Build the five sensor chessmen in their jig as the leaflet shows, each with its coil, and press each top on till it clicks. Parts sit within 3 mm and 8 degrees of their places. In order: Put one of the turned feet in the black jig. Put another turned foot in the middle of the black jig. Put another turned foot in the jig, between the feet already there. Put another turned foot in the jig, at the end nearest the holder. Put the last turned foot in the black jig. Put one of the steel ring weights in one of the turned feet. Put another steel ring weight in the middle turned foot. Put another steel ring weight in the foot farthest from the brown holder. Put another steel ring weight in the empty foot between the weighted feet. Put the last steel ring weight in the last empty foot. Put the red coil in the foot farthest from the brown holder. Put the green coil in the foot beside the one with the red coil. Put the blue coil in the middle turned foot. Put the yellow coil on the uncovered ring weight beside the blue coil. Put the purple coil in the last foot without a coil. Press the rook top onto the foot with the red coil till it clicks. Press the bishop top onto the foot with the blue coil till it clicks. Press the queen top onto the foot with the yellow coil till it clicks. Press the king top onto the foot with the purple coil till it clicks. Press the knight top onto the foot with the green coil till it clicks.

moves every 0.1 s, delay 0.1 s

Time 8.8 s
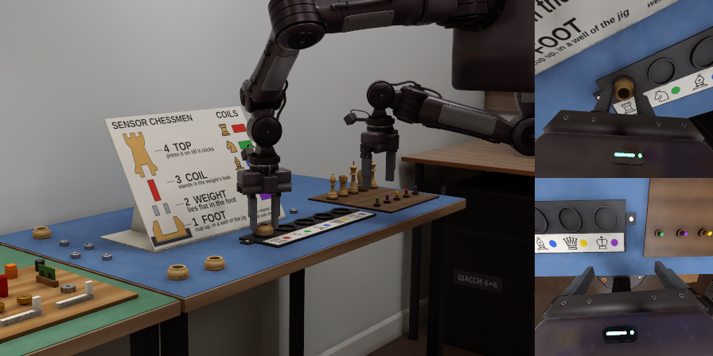C510 R564590718500600500558500582110e652557708 L495605665500600500594500535038e511492607

hold
hold
hold
L501499500500500501512
hold
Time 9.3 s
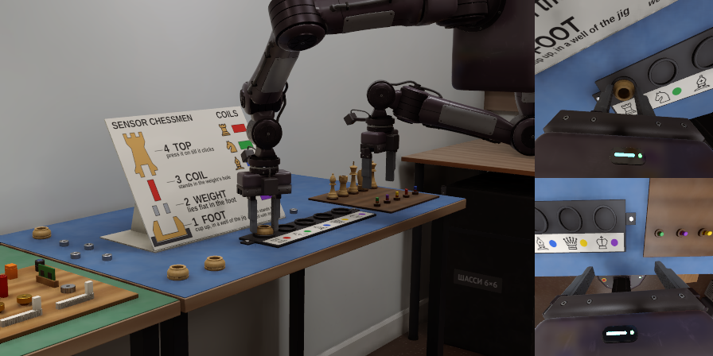C510 R564590718500600500558500582110e652557708 L495606665500600500594500535038e511493607

L502498500
hold
L501499500
hold
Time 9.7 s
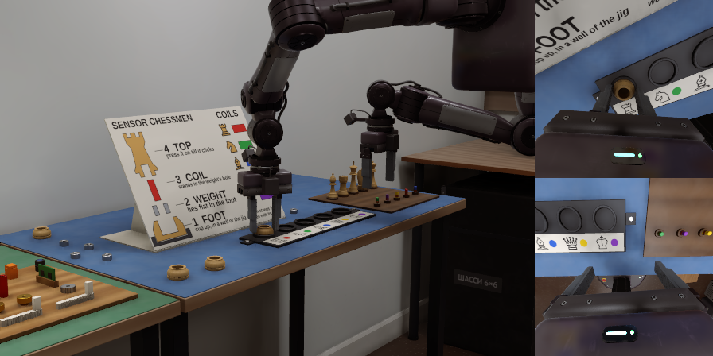C510 R564590718500600500558500582110e652557708 L495606665499600500594501535048e511493607

hold
hold
hold
R498498501501500502500
R491494503503499504500
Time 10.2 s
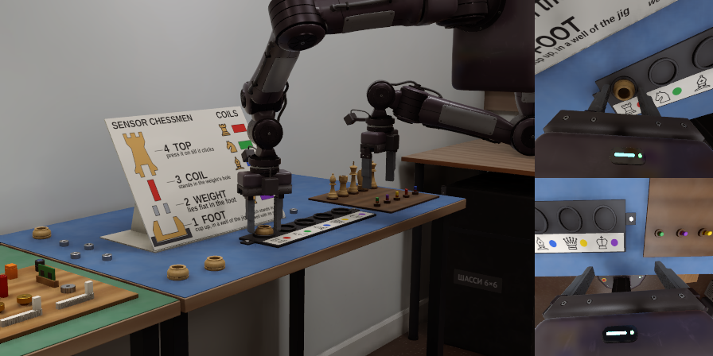C510 R564590718500600500558500582110e652557708 L495606665499600500594501535050e511493607

R484489505506498507500
R478485506508498510500
R473481505509497512500
R469477504510495514500e487498521
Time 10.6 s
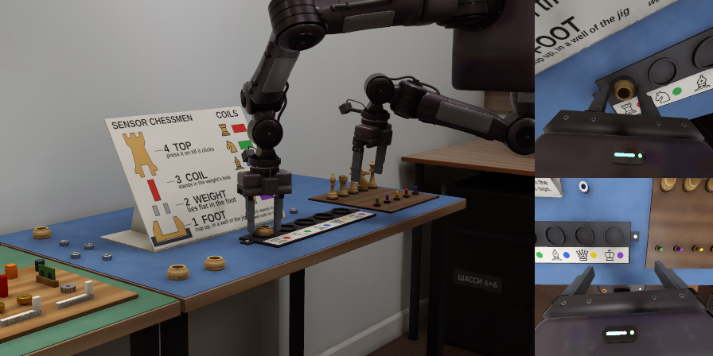C510 R556584720488599510555498583110e650557714 L495606665499600500594501535050e511493607

R465473502510494517500e487496524
R464470498510493519500e486493531
R465468494510492520500e485490535
R467468489508490520500
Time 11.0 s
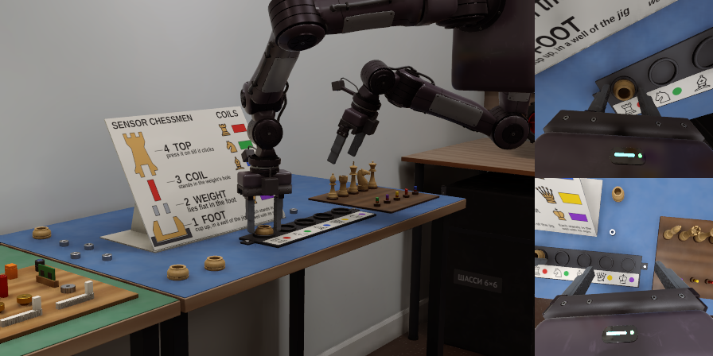C510 R540572720461589523548498588110e644555727 L495606665499600500594501535050e511493607

R471470484507488519500
R478475480505486518500e486478541
R486481479503485515500e488474540
R494490480502484511500e491471539
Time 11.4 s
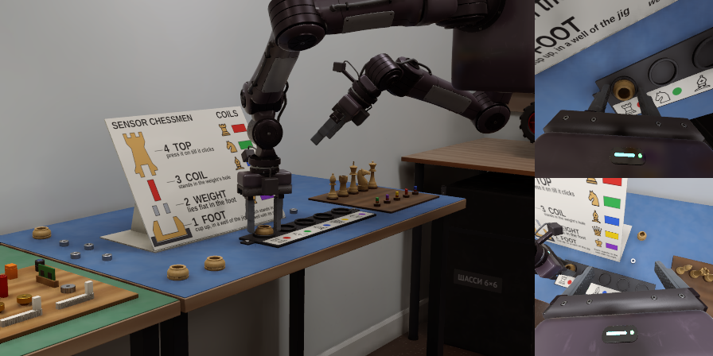C510 R527560712434572521530500595110e637547745 L495606665499600500594501535050e511493606

R503499483500484507500e493467538
R512509488499485502500e496465537
R521517497498487496500e499462534
R529523507497490492500e503459531
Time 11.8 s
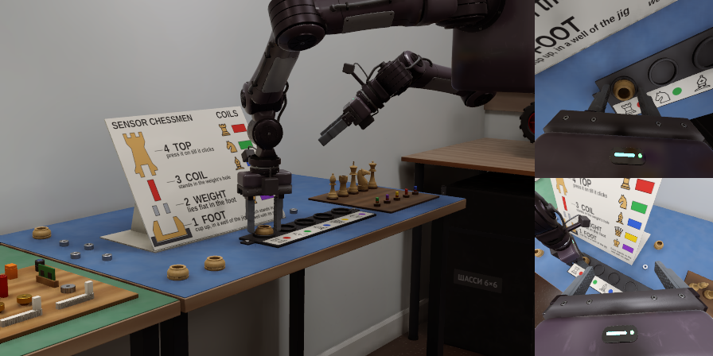C510 R530562706426567505508501600110e634532763 L495606665499600500594501535050e511493606

R536526517497494488500e506458529
R542527526496498484500e508458525
R547526533496502482500e511458521
R551523538497506481500e514461517
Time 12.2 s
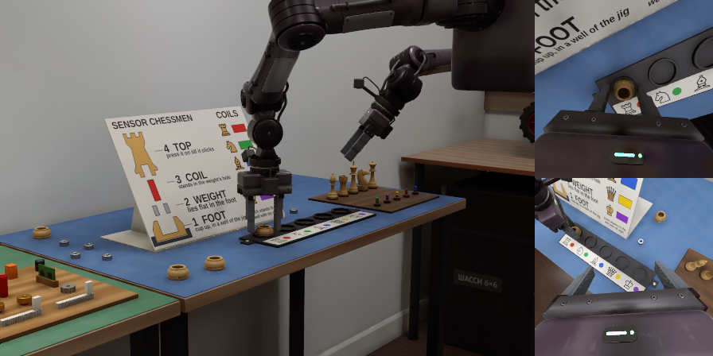C510 R546573715440580497502505600110e636513776 L495606665499600500594501535050e511493606

R553518540497509480500e516464514
R554514539496512480500e517467510
R554509536497514481500e516470507
R551505533497515483500e517474504
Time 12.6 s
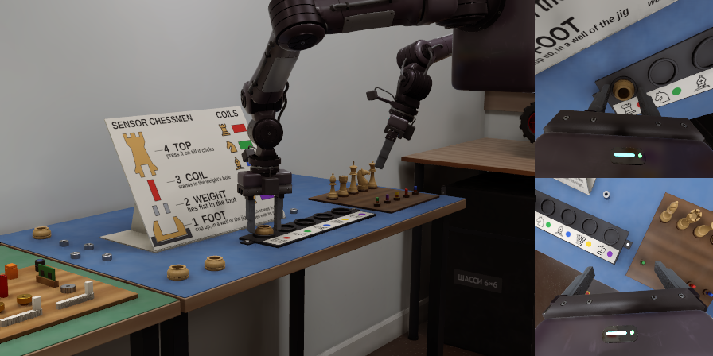C510 R569581732465594499519508598110e645497782 L495606665499600500594501535050e511493606

R548502528497516484500e517479503
R544499522498516486500e515483502
R539498518498514488500e512485499
R533498513498512489500e509489500
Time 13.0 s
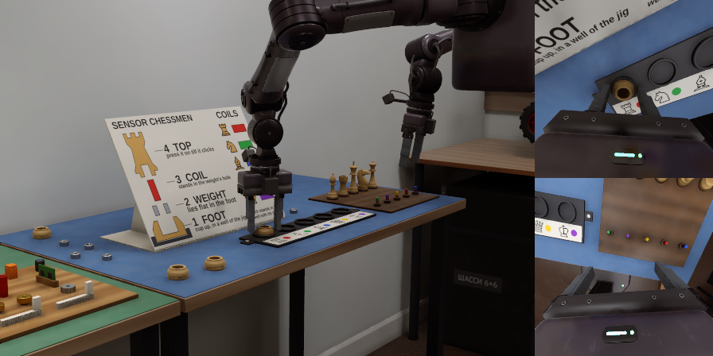C510 R589581744487599501543505590110e654487783 L495606665499600500594501535050e511493606

R526497509499510491500e505493500
R520497506500508494500e505495500
R514498504500506496500e503496500
R507498501
